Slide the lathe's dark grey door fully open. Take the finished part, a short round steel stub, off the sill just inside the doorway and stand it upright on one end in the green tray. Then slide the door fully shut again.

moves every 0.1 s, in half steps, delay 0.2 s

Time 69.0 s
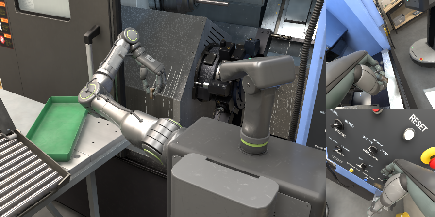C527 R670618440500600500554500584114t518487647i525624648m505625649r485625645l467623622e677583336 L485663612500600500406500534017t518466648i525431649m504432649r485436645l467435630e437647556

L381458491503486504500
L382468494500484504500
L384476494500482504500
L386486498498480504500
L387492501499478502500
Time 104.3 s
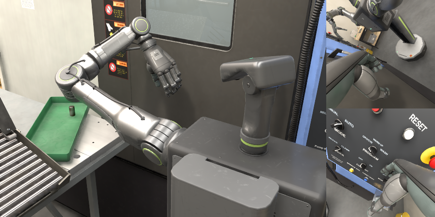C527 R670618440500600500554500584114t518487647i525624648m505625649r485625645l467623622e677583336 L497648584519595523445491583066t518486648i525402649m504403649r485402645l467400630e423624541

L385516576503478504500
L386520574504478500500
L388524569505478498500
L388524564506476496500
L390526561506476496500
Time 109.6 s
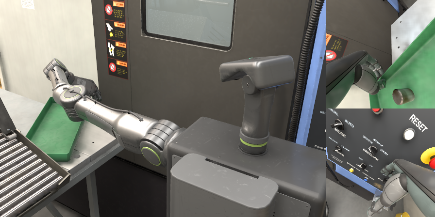C527 R670618440500600500554500584114t518487647i525624648m505625649r485625645l467623622e677583336 L415695636499591540400499498019t518461646i525426648m505424648r485422645l467420630e425647546

Lt499508502i500496501m500499501
Lt498516504r500499500
Lt498520505i500491503
Lt500506501i500498501
Lt500496500i500501500m500502500r500503500l500502500
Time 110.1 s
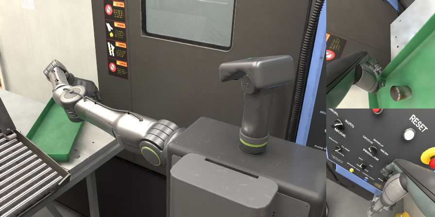C527 R670618440500600500554500584114t518487647i525624648m505625649r485625645l467623622e677583336 L415695636499591540400499498023t518464648i525424649m505424649r485423645l468420630e425648546

Lt500491499i500505500m500505500r500506500l500505500
Li500506500m500505500
Lt500494500i500505500m500505500r500506500l500505500
Li500506500m500505500r500506500l500505500
Lt500496500i500506500m500505500r500506500l500505500
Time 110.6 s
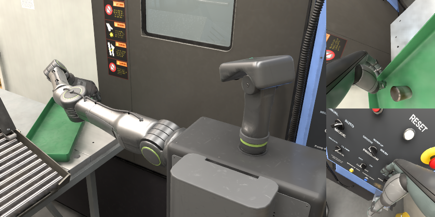C527 R670618440500600500554500584114t518487647i525624648m505625649r485625645l467623622e677583336 L415695637499591540400499498015t518460648i525428649m505428649r485428645l468425630e425648546

Lt500495500i500506500m500505500r500506500l500505500
Lt500495500i500506500m500505500r500501499l500505500
Lt500495500i500502500m500501500r500500499l500505500
Lt500498499i500503499m500501499r500502499l500505500
Lt501490496i500508497m500504498r500501499l500506500
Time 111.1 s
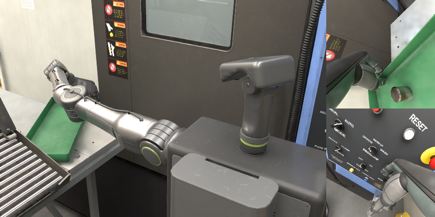C527 R670618440500600500554500584114t518487647i525624648m505625649r485625645l467623622e677583336 L415695637499591540400499499001t518454648i525435650m505435650r485434645l467433630e425648546

Lt502481492i499513495m500507497r500503499
Lt503475489i498516493m501509496r501504499
Li498516493r501503499
Lr501504499
hold
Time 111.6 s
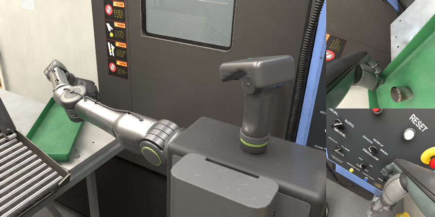C527 R670618440500600500554500584114t518487647i525624648m505625649r485625645l467623622e677583336 L415695637499591540400499499000t518451647i524436649m505436649r486435645l467440630e425648546

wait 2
L502496496
L505496496500500500500
L505496494500502500500
L508496493
L511496492500504500500
L513496491
L513496491501504498500
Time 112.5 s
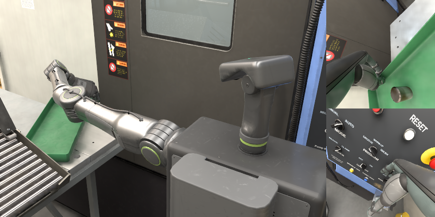C527 R670618440500600500554500584114t518487647i525624648m505625649r485625645l467623622e677583336 L416695636499591540400499500000t517452647i524437649m505436649r486436645l467440630e425648545

L516496490501504498500
L516496490501504498500
L519496489500504500500
L519496489500506500500
L521496490500506500500
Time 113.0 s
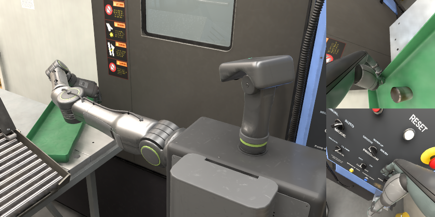C527 R670617440500600500554500584114t518487647i525624648m505625649r485625645l467623622e677583336 L418695635501591541400500503000t518452647i524437649m505436649r486436645l467440630e422648542

L521496490500506500500
L522496489500506500500
L522496487500506500500
L523496485501506498500
L523496485500508500500
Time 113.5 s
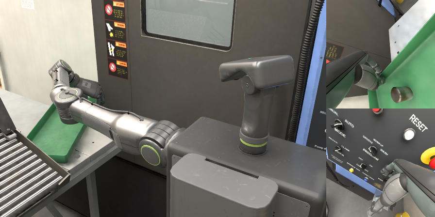C527 R670618440500600500554500584114t518487647i525624648m505625649r485625645l467623622e677583336 L422695634502591540400499507000t518452647i524437649m505436649r486436645l467440630e421647540

L525496486500508500500
L525496486500508500500t504476490i500514494m500506497r500504498
L525496486501508498500
L523496485501508498500
L526496484500508500500
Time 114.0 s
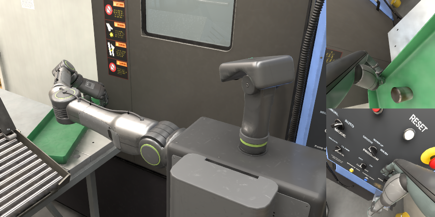C527 R670618440500600500554500584114t518487647i525624648m505625649r485625645l467623622e677583336 L427695631505591540401499513000t518452647i526437649m505436649r485436644l467440630e418646538

L526496484500508500500
L529496483500508500500
L529498483501508498500
L527498482498508499500
L527498482498510499500
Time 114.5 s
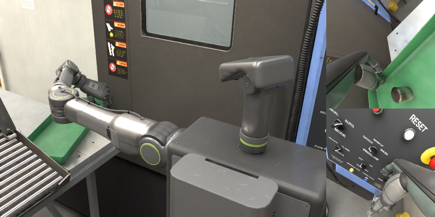C527 R670618440500600500554500584114t518487647i525624648m505625649r485625645l467623622e677583336 L432695629507591540402499518000t518452647i526437649m505436649r485436644l467440630e417644535

L525496481500510500500
L526496480500510500500
L526496480500510500500
L527496478501510498500
L526496480501508498500
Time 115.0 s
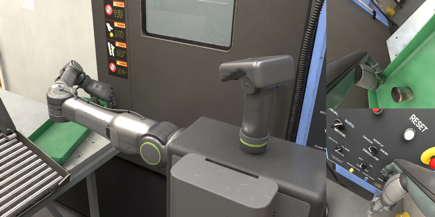C527 R670618440500600500554500584114t518487647i525624648m505625649r485625645l467623622e677583336 L437695626509592539403499525000t518452647i526437649m505436649r485436644l467440630e415642534

L526496480500508500500
L527496478500508500500
L527496478500510500500
L527496478498510499500
L524496479498510499500
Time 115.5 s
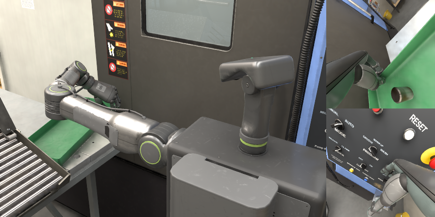C527 R670618440500600500554500584114t518487647i525624648m505625649r485625645l467623622e677583336 L442695622512591539405499531000t518452647i526437649m505436649r485436644l467440630e414638532

L524496479499510497500
L523496478501508498500
L523496478500508500500
L521496477500508500500
L521496477500510500500
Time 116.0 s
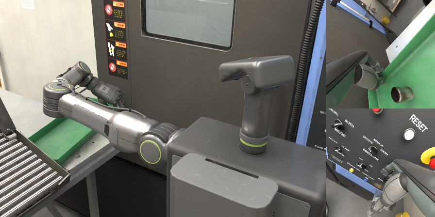C527 R670618440500600500554500584114t518487647i525624648m505625649r485625645l467623622e677583336 L447695619515591538407500537000t518452647i526437649m505436649r485436644l467440630e413635531

L520496479500508500500
L520494479500508500500
L520494479500508500500
L521494477500508500500
L520494479500508500500
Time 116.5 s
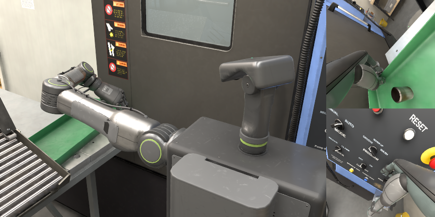C527 R670618440500600500554500584114t518487647i525624648m505625649r485625645l467623622e677583336 L451695615517591537410499543000t518452647i526437649m505436649r485436644l467440630e413632530

L518494478500508500500
L517494480501508498500
L516496481
L516496481500506500500
L516496481500506500500
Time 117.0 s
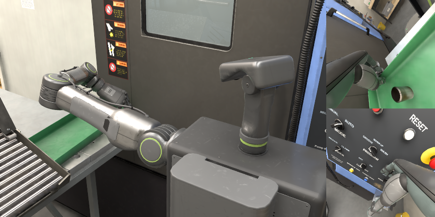C527 R670618440500600500554500584114t518487647i525624648m505625649r485625645l467623622e677583336 L454695612519591536412499548000t519452647i526437649m505436649r485436644l467440630e413627529

L516496481498506499500
L514496482498506499500
L512496486
L510496485500504500500
L510496485500504500500
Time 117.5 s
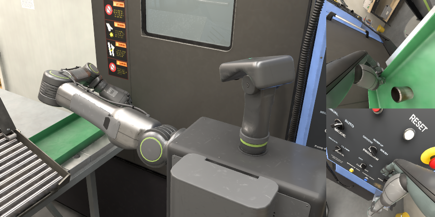C527 R670618440500600500554500584114t518487647i525624648m505625649r485625645l467623622e677583336 L457695609521592535414500551000t519452647i526437649m505436649r485436644l467440630e414625529

L510496485500504500500
L507496486500504500500r501505498
L506496488
L505496489500502500500
L505496491
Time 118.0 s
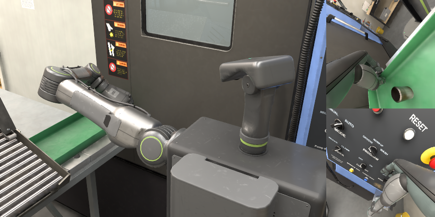C527 R670618440500600500554500584114t518487647i525624648m505625649r485625645l467623622e677583336 L459695607521592534416500554000t519452647i526437649m505436649r486437644l467440630e415621529

L504496493
L504496493
hold
hold
hold
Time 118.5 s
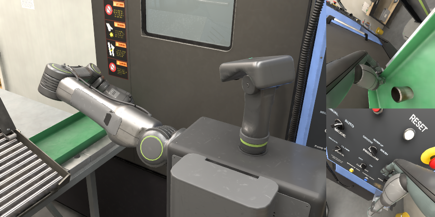C527 R670618440500600500554500584114t518487647i525624648m505625649r485625645l467623622e677583336 L459695606522592534416500554000t519452647i526437649m505436649r486437644l467440630e415619529

hold
Lt501487496i498507498m500503499r500502499
Lt500501500i500501500m500501500r500501500
Li500499500m500499500r500499500l500499500
hold
Lt500499500i500499500m500498500r500498500l500498500
Lt500500499i500498500m500498500r500498500l500498500
Lt500504500i500495500m500495500r500495500l500495500
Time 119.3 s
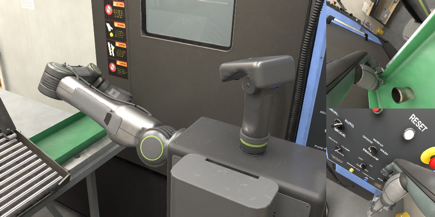C527 R670618440500600500554500584114t518487647i525624648m505625649r485625645l467623622e677583336 L459695606522592534416500554002t518455648i526436650m505435649r486435644l467438630e415619529

Lt500509500i500491500m500492500r500492500l500490500
Lt500512500i500489500m500490500r500489500l500486500
Lt500510500i499490500m500490500r500490500l500485500
Lt500505500l501491500
Ll500494500
Li500499500
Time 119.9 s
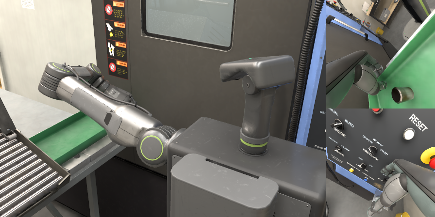C527 R670618440500600500554500584114t518487647i525624648m505625649r485625645l467623622e677583336 L460695606522592534416500554028t518468648i525422649m505422649r486422644l467421630e415619529

hold
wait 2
L501490498t500503500i500496500m500497500r500496500l500497500
L501480498497502501500t500507500i500493500m500493500r500492500l500493500
L501468498494502504500t500510500i500490500m500491500r500490500l500491500
L501460498492500507500t500511500i500490500m500490500r500490500l500490500
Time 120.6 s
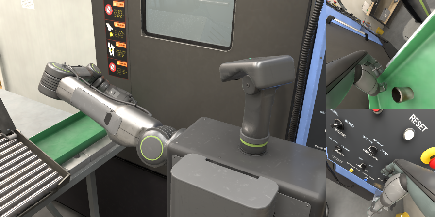C527 R670618440500600500554500584114t518487647i525624648m505625649r485625645l467623622e677583336 L459694606522592534416500554037t518471648i525417649m505417649r486416644l467414630e416619529

L503450499489500508500t500511500i500490500m500489500r500490500l500490500
L505442498488500510500t500511500i500490500m500489500r500489500l501492500
L510434494488506510500l501495500
L515428488491512513500i500496500l500496500
L522424484493518514500
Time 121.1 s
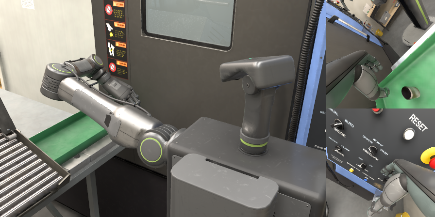C527 R670618440500600500554500584114t518487647i525624648m505625649r485625645l467623622e677583336 L460685606517595527417499555070t518488648i525401650m505400649r486400644l468399630e416620531

L528424481494518515500
L534424477495518513500
L540426475496516512500
L546430472497516510500
L550432467498514508500
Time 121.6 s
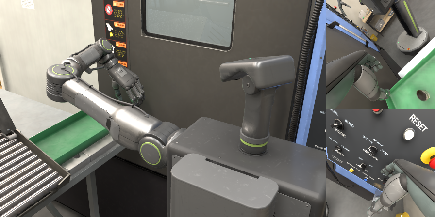C527 R670618440500600500554500584114t518487647i525624648m505625649r485625645l467623622e677583336 L465671603511597521424494565072t518489648i525400650m505400649r486399644l467397630e418623534

L554434465499514506500
L553436462499512506500
L554440460500512504500
L552444459501510503500
L550450460502510501500
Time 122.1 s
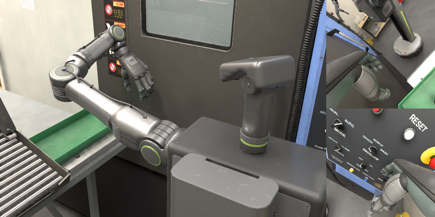C527 R670618440500600500554500584114t518487647i525624648m505625649r485625645l467623622e677583336 L475658597508598520431491572072t518489648i525400650m505400649r486399644l467397630e421623538

L548452459503510499500
L544456462503508499500
L541460465503506499500
L527472473503504499500
L514484485
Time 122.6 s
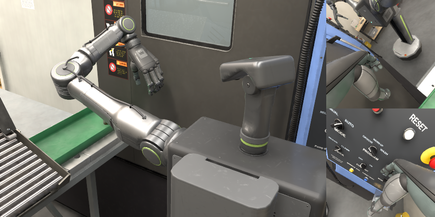C527 R670618440500600500554500584114t518487647i525624648m505625649r485625645l467623622e677583336 L485649590508597521436489576072t518489648i525400650m505400649r486399644l467397630e422622539

hold
hold
hold
hold
hold
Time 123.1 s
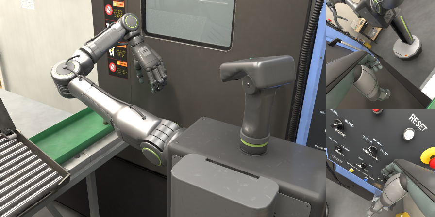C527 R670618440500600500554500584114t518487647i525624648m505625649r485625645l467623622e677583336 L487647588508597522436488576072t518489648i525400650m505400649r486399644l467397630e422621539

hold
hold
hold
hold
hold
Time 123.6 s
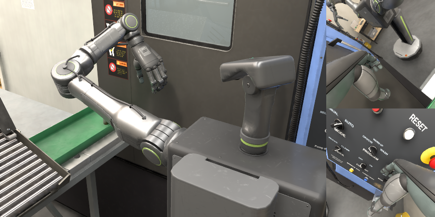C527 R670618440500600500554500584114t518487647i525624648m505625649r485625645l467623622e677583336 L487647588509597522436489576072t518489648i525400650m505400649r486399644l467397630e422621539

hold
hold
hold
hold
hold
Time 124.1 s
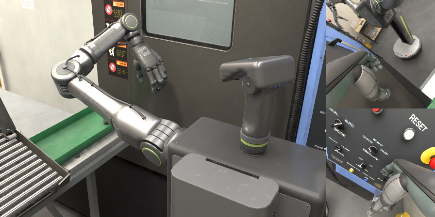C527 R670618440500600500554500584114t518487647i525624648m505625649r485625645l467623622e677583336 L487647588509597522436489576072t518489648i525400650m505400649r486399644l467397630e422621539

done
